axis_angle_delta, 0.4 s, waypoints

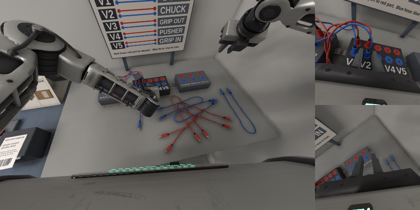R 509 -302 227, 55 -15 -82, -26 -97 0, 24. L 486 41 63, 88 13 -46, 14 -99 0, 25. Base. Head -3 57. Camera 110 -4 462, 54 -3 -84, -6 -100 0

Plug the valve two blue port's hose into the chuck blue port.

right position: 0.0 0.0 0.0
left position: -0.9 -0.1 0.6; rotation: -0.36 0.81 0.47 0.1; gripper: 2.3
base: 0.0 0.0 0.0
head: 0.1 -0.1
